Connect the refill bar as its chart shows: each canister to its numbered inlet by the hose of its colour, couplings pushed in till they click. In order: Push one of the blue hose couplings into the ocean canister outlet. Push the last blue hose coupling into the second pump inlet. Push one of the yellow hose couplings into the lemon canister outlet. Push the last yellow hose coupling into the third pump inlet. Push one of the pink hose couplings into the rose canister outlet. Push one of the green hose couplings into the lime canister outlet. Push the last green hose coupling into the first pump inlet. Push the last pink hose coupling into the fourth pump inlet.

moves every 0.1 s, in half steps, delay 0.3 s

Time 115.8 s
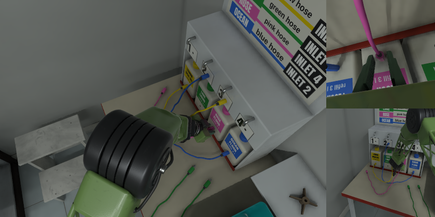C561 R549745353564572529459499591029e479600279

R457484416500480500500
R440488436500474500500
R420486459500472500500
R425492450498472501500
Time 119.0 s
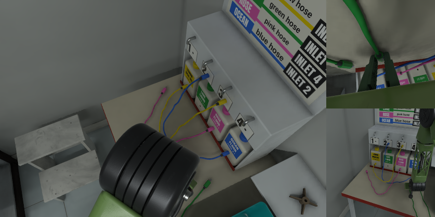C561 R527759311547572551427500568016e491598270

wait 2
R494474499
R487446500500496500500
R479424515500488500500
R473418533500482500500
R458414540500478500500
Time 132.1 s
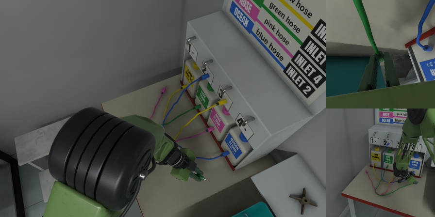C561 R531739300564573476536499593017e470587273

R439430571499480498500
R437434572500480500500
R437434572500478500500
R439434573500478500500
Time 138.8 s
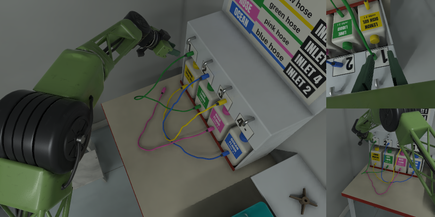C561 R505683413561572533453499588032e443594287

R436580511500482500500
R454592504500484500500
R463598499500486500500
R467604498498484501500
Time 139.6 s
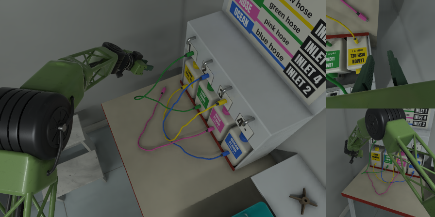C561 R480716417552572546433500575032e434603295

R557570474
R553552477
R540538483
R519520492
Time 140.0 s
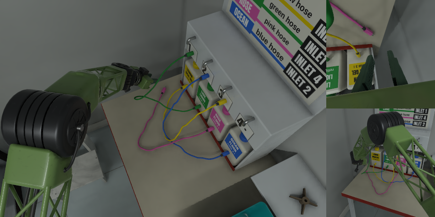C561 R488735412550572548431499572032e441611298

hold
R500498500
hold
hold
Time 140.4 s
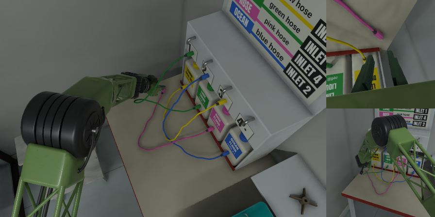C561 R494740410550572548431499572032e445613299

hold
R507524505500500500508
R513552513
R515568516
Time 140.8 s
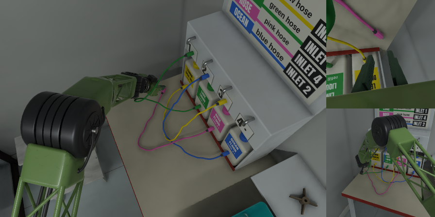C561 R494740410550572548431499572032e445613299

R514562514
R513550513502500499500
R510542512
R505526506
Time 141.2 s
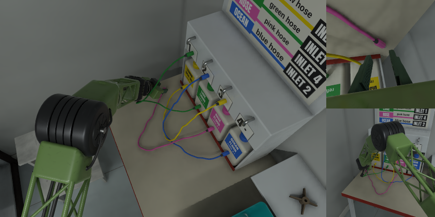C561 R497752413550572548431499572040e448624303

R501510502
hold
hold
hold
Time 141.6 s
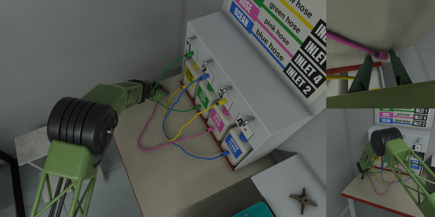C561 R498758414550572549431499572040e449630305

R500502500500500500460
hold
hold
hold
hold
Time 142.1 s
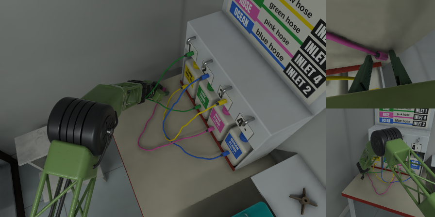C561 R498759414550572549431499572030e449630305

hold
hold
hold
hold
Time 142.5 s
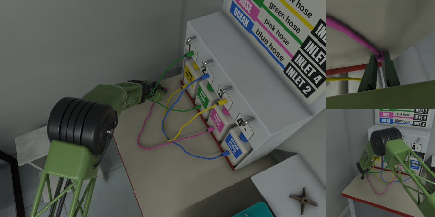C561 R498759414550572549431499572017e449630305

hold
R493474498
R479448496
R455430505
R435434515
R425430515497498500500
R421422505498494501500
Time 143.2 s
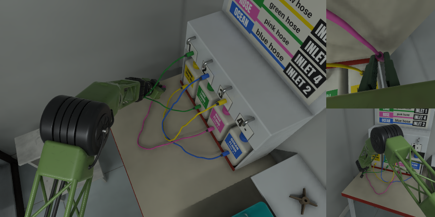C561 R493749415550572549431499572017e445623303

R424418490500488500500
R429416476500484500500
R438414463500480500500
R453418448498480501500
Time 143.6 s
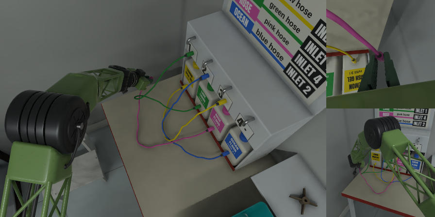C561 R477733416548572551427500569017e434610298

R473426429498488501500
R494432414
R509438407
R520442401
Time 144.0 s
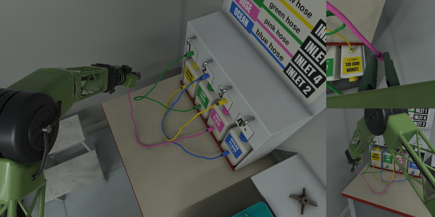C561 R466715404541572556419500559017e430589286

R530448401
R540452403
R548458407498508501500
R559462408498516501500
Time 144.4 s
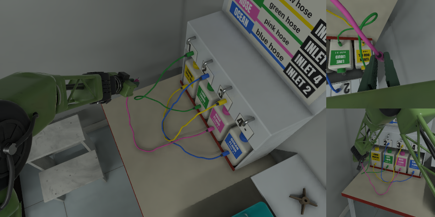C561 R470702384541571557419500559017e432572271

R569468410500522500500
R576474412499522498500
R577476411497522500500
R580474411500524500500
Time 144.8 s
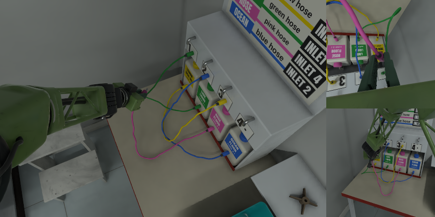C561 R481693364546572553425499566017e437560257

R581476413500522500500
R585480418497522500500
R589482422498522501500
R590486427500522500500
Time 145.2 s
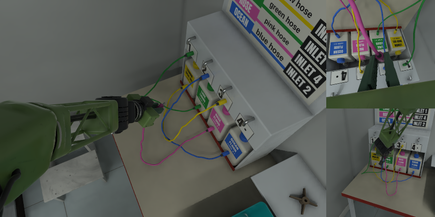C561 R498688345553572545436499577017e443553246

R595490430499520498500
R599494437499520498500
R603500446500520500500
R605506461500516500500
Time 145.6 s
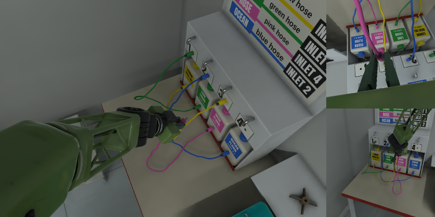C561 R518685329560572536449500586017e451550239

R607516485500510500500
R602524507
R582524518
R558518514
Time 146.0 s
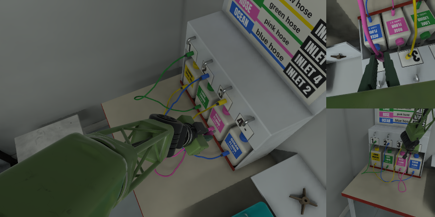C561 R540686321563572529459499591017e463553237

R529506507
hold
R498500501
hold
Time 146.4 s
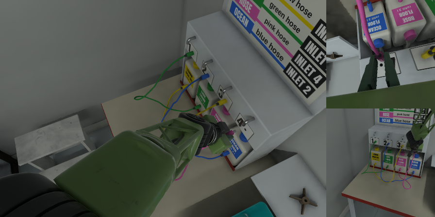C561 R554690324563572529459499591017e472558240

hold
hold
hold
R509492498
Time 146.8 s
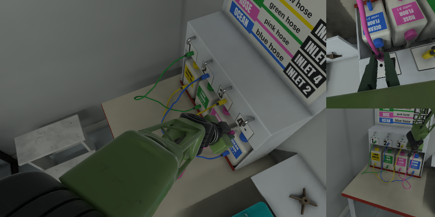C561 R554690324563572529459499591017e472558240

R517486496
R519488495
R516492497
R511494501
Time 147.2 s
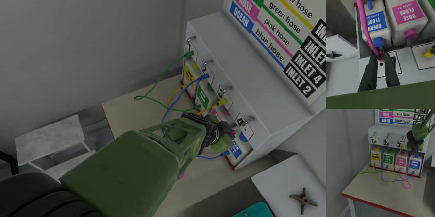C561 R556688323563572529459499591017e473558239

R508496501
hold
R503500500499500498500
hold
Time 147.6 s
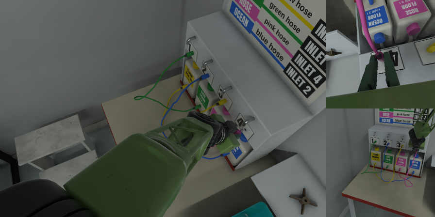C561 R558687323563572529459499591017e474558239

hold
hold
R500500500
R503500500
